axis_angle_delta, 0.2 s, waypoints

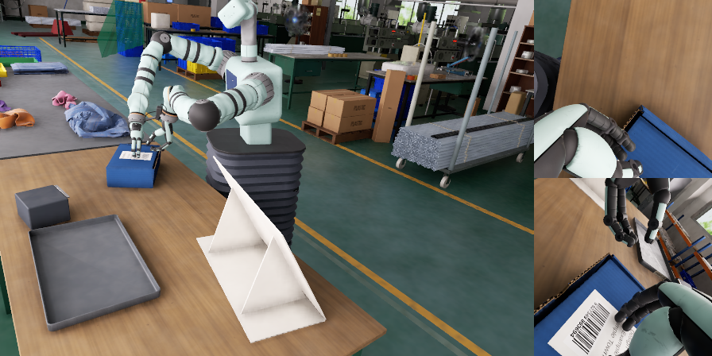R 468 63 890, 0 1 -100, 20 98 1, 38, tips 9 11 105, 18 62 105, 3 62 105. L 424 156 954, 78 -19 -59, 58 -15 80, 10, tips 13 -28 104, 18 -51 105, 3 -51 105. Base. Camera 479 1553 1462, -32 -86 -40, -95 30 10

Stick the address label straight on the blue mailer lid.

right position: -0.8 0.2 -0.6; rotation: 0.85 0.48 -0.21 0.7; gripper: 3.6; thumb: 0.9 0.2 0.1; index: 0.1 0.1 0.0; middle: 0.0 0.1 0.0
left position: 0.0 0.0 0.0; gripper: 1.0; thumb: 0.1 0.0 0.0; index: 0.0 0.0 0.0; middle: 0.0 0.0 0.0
base: 0.0 0.0 0.0
